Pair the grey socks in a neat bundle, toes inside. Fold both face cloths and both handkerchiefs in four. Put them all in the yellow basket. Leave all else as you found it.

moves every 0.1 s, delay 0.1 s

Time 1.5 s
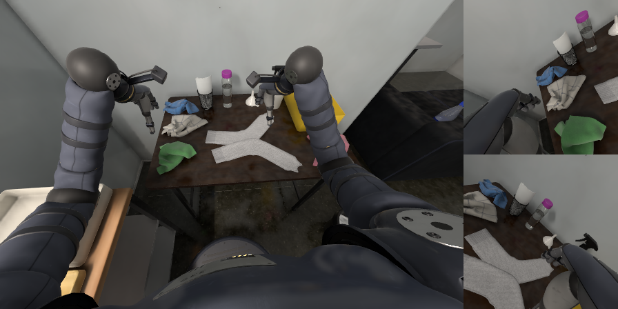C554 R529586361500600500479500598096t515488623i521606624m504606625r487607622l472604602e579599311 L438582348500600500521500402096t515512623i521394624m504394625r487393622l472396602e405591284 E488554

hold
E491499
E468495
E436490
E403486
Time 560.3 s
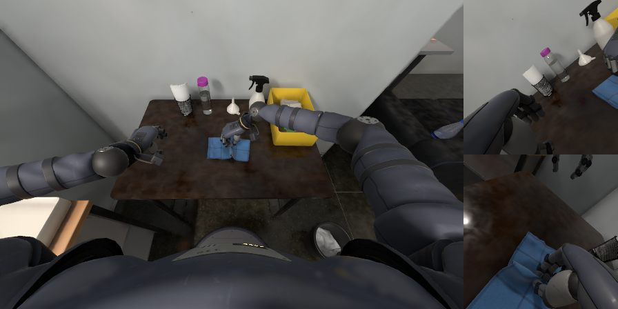C557 R500645359500600500400500503000t516543622i521558624m504558624r487556622l472557609e582574313 L435616339503594534492534406040t515481624i521426625m504426625r487425621l472423610e365557258 E500557

R500477500
R500477500
R500477500m500497499e504484503
R500477500
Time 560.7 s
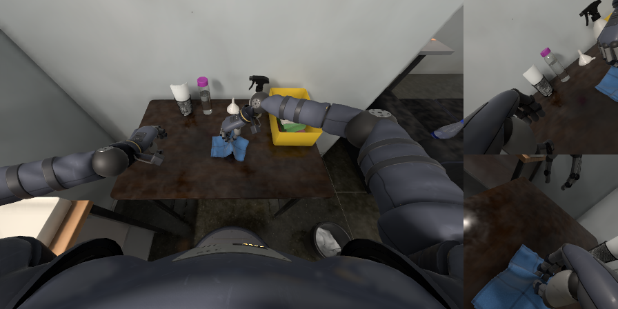C557 R500634359500600500400500503000t516543622i521558624m504558625r487554622l472556609e585567314 L435616339503594534492534406040t515481624i521426625m504426625r487425621l472423610e365557258 E500557

R500477500
R500477500t501507497i500493498
R500477500
R500477500
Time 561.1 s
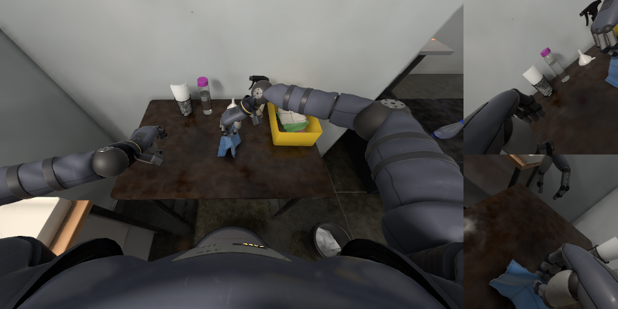C557 R500624359500600500400500503000t516543622i521557624m504558625r487554622l472556609e586561315 L435616339503594534492534406040t515481624i521426625m504426625r487425621l472423610e365557258 E500557

R500478500
R500478500l500499500
R500480500e500486502
R500484500
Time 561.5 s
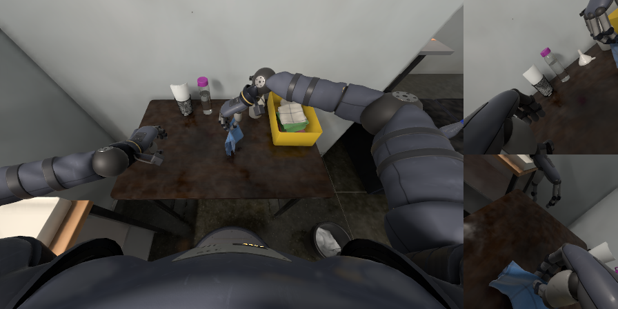C557 R500614359500600500400500503000t516542622i521557625m504558625r487554622l472556609e587556315 L435617339503594534492534406040t515481624i521426625m504426625r487425621l472423610e365557258 E500557

R500489499
R500495500
hold
R499500500
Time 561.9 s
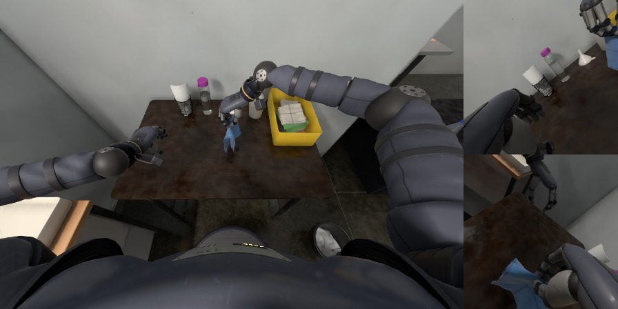C557 R500612359500600500400500503000t516542622i521557625m504558625r487554622l472555609e588555315 L435617339503594534492534406040t515481624i521426625m504426625r487425621l472423610e365557258 E500557

hold
hold
hold
hold
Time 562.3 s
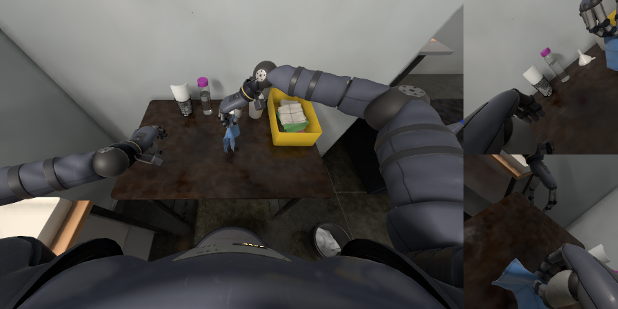C557 R500611359500600500400500503000t516542622i521557625m504558625r487554622l472555609e587555315 L435617339503594534492534406040t515481624i521426625m504426625r487425621l472423610e365557258 E500557

hold
hold
hold
hold
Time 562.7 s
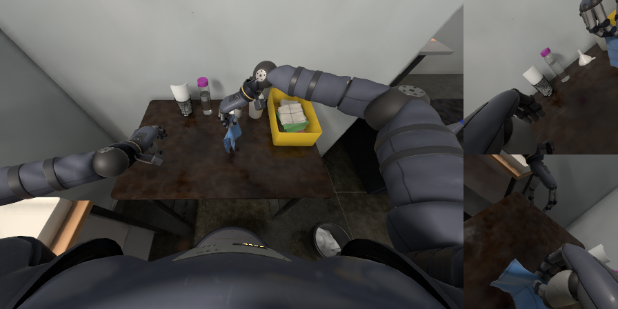C557 R500612359500600500400500503000t516542622i521557625m504558625r487554622l472555609e587555315 L435617339503594534492534406040t515481624i521426625m504426625r487425621l472423610e365557258 E500557

hold
hold
hold
hold
